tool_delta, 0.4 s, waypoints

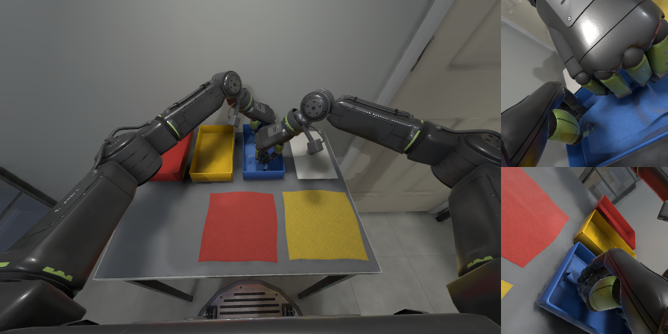R 52 444 392, 0 99 11, -100 1 -2, 0, tips 17 47 119, 21 58 124, 5 38 121, -12 47 122, -28 50 109. L 39 444 508, -1 98 19, -100 0 -3, 0, tips 15 -37 124, 22 -49 125, 4 -48 125, -12 -47 122, -28 -49 109. Base. Camera 487, 0 77 63, 100 0 0

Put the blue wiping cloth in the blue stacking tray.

R500496503t501513494i499489496m500500500r500500499l501501500 L500497502t501481493i498512495m500504498r500499500l501500500 B500500500
